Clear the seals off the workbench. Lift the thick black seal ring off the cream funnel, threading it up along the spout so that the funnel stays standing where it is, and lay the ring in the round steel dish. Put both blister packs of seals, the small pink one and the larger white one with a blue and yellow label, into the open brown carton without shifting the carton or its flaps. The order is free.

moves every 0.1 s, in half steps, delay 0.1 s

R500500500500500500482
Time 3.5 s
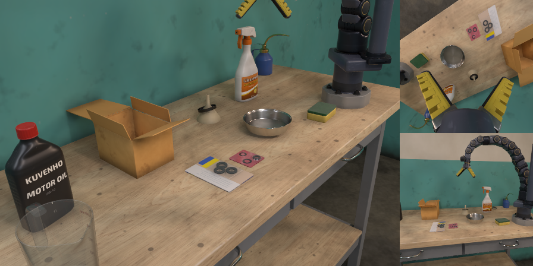C526 R534546508496599487402493479088e572483543

R494506508500498507500
R486516519498494516500
R475530533495490526500
R465542549494486538500
R457554560496484542500
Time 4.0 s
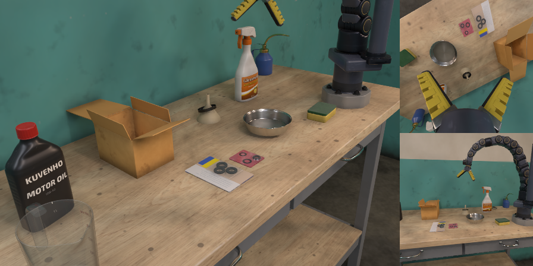C526 R530551514482597484406478474082e575483546

R453562565500482540500
R452564567503480532500
R453568565506480522500
R454574563510480510500
R453574562512482501500
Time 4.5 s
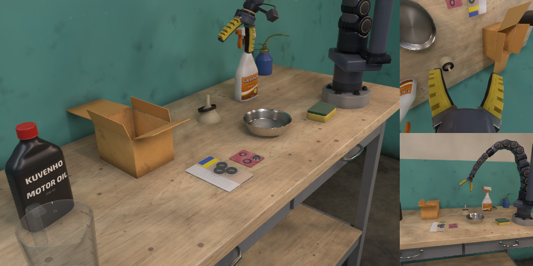C526 R517569531459589480422454457071e571490557

R457576560513482492500
R458576559515480484500
R457578557517480475500
R457580557516480469500
R461578555517482465500
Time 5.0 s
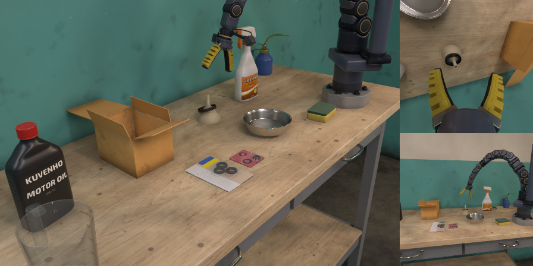C526 R505590547476596485427472438071e550505568

R467572550516484462500
R475556536511486468500
R480538523507490478500
R489522512505494486500
hold
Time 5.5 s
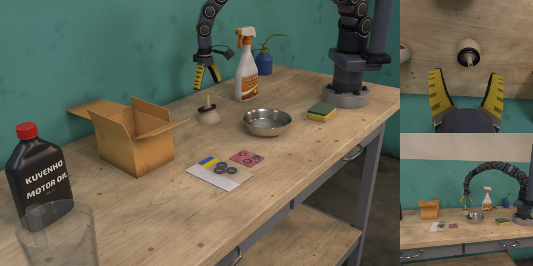C526 R497605558505600494431499427071e534525568

hold
R498500499500500500500
hold
hold
R500510497500498500500
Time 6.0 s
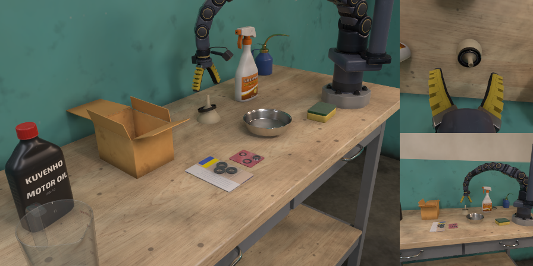C526 R497606558507600494432500427071e532527566

R500528497
R498544496500496500500
R496550495499494502500
R496550495
R499548494500496500500
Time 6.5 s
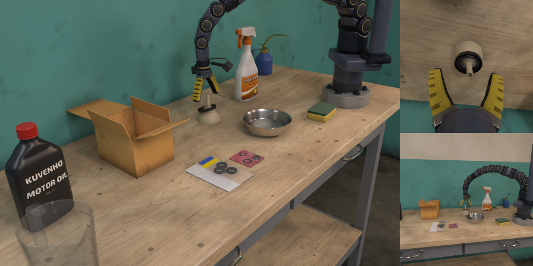C526 R497616557507600494435500424071e531534565

R500538497
R501528498
R500524500
R500522500
R500514500
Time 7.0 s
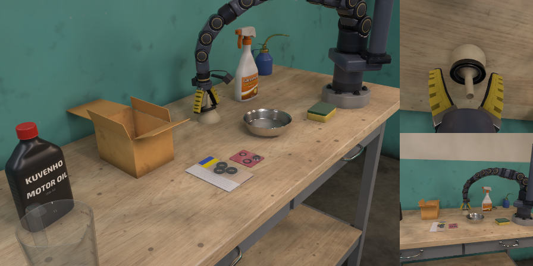C526 R496625557507600494436500423071e529542563

R500506500
hold
hold
R500500500500500500461
hold
hold
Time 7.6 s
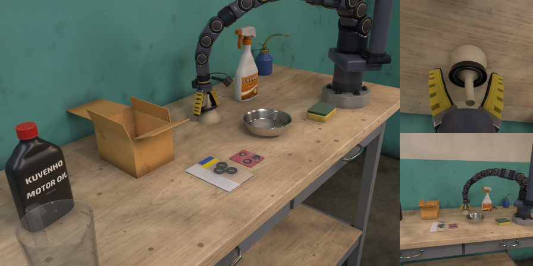C526 R496626557507600494436500423071e529543563

hold
hold
hold
R500488500
R500474500
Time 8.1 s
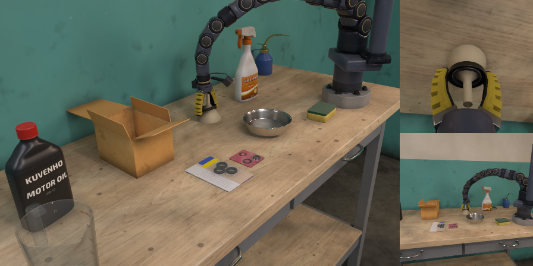C526 R496626557507600494436500423059e529543563

R500466500
R498460499
R500448500
R500438500
R499440502
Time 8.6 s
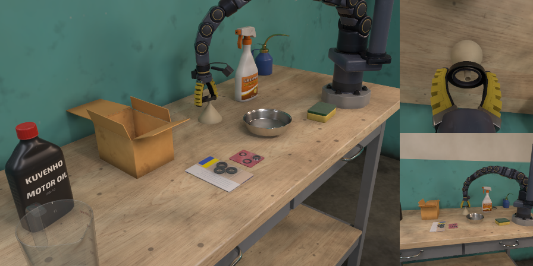C526 R497616557507600494436500423059e530535564

R499450502
R500472500
hold
hold
R498500499
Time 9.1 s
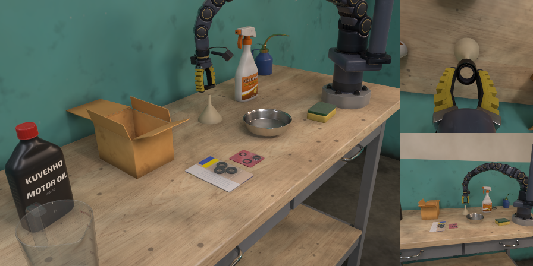C526 R497606557507600494436500423036e532527565

R501498498499500502496
R513494492497498510500
R524492488494498521500
R537492481489498527500
R541488476489496532500
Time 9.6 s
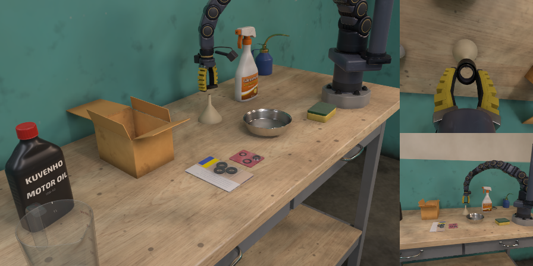C526 R499605555499600492437493423035e535523567

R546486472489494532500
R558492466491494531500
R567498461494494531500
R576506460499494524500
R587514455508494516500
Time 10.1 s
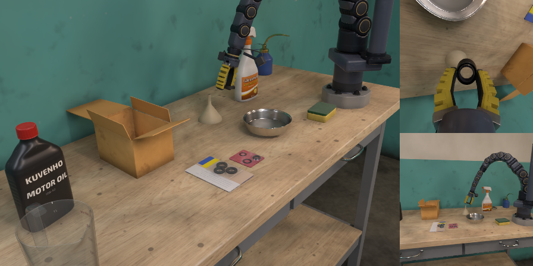C526 R514602546469594484447469421035e549513565

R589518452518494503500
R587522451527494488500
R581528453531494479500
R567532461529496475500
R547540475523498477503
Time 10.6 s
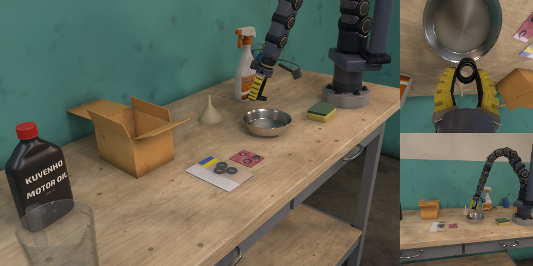C526 R537608534471596500452485414034e568514536

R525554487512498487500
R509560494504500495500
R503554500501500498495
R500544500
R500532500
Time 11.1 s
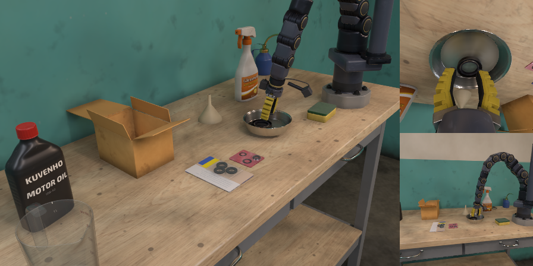C526 R544622530482598510451500413037e567526526

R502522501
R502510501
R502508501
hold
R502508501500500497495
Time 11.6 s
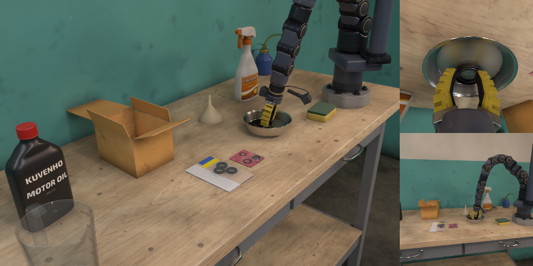C526 R543626530481598510452500413035e566530525

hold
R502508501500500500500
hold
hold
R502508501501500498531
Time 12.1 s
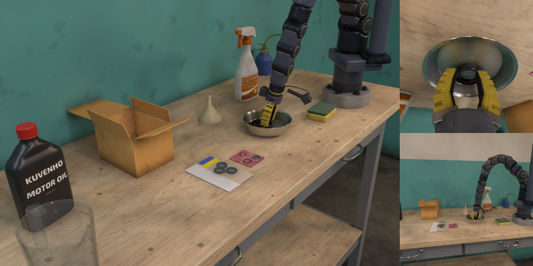C526 R543626530481598510452500413034e566530525

hold
hold
hold
hold
hold
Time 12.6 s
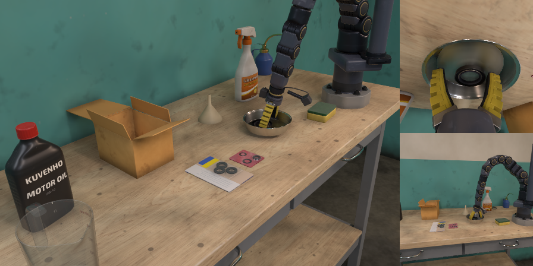C526 R544627530482598511452501413066e566531525

hold
R499472502499500502463
R497444498497500500500
R491430486491502506500
R479430471479504511500
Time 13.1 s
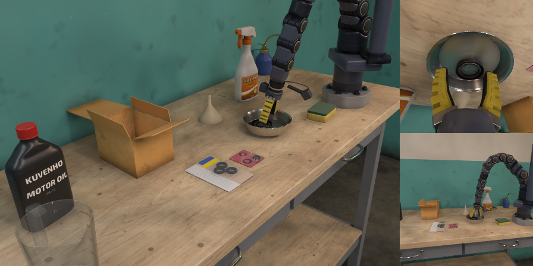C526 R543621530482598509452499413049e567525527

R465460451467508517500
R452492431457510520500
R446510419460512513500
R444514412470514503500
R450518420486514489500
